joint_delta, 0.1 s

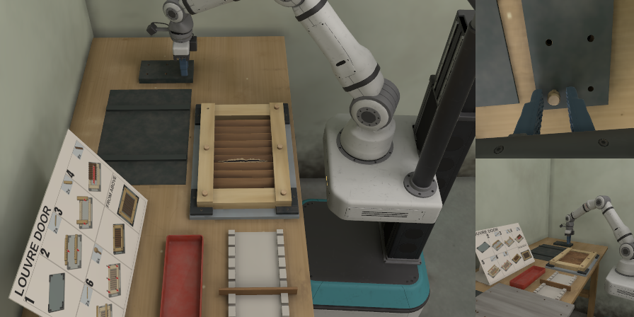R joints 22 36 87 0 58 -25, 612 -227 29, 0 0 -100, 5 -100 0, 26. Torso joints 380. Base. Camera 374 1135 1175, 3 -66 -75, -100 -5 0

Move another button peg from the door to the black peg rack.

R500496495500508500501 B500500500
